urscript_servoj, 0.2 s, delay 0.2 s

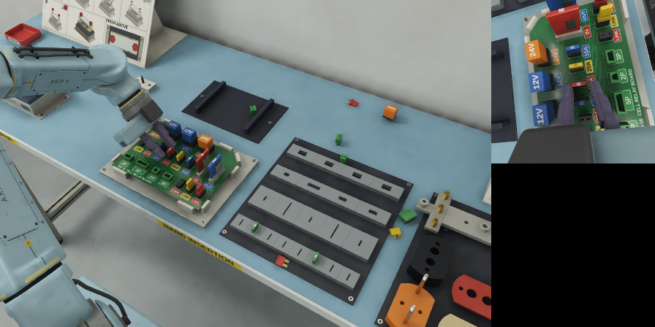R joints -75 49 -59 101 -19 78 88, 464 191 43, 0 -66 -75, -100 0 1, 24. Torso joints 424. Camera 12 -327 703, 55 39 -74, 53 -84 -5
servoj([-1.3160, 0.8620, -1.0293, 1.7690, -0.3363, 1.3630, 1.5282])
rq_move(170)
set_torso([0.424])

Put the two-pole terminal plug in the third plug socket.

servoj([-1.3202, 0.7794, -1.0972, 1.7303, -0.4073, 1.4565, 1.4936])
rq_move(188)
